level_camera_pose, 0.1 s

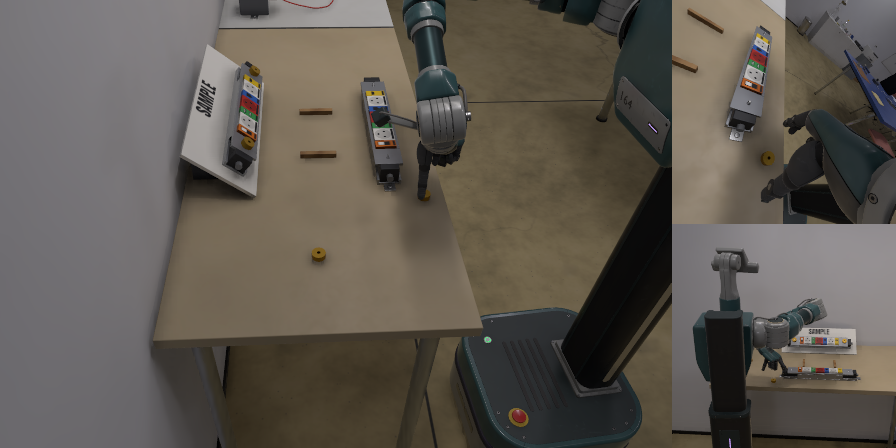R 191 681 831, 0 100 0, 29 0 96, 96, tips 15 -12 123, 24 105 125, 6 99 126, -10 40 66, -21 40 59. Base. Camera 744, 1 70 71, 100 -2 0
R548670458500600500529500596096t500500500i500500500m500500500r500500500l500500500 B500500500

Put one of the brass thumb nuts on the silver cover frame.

Ri500501500m500507499r500500499
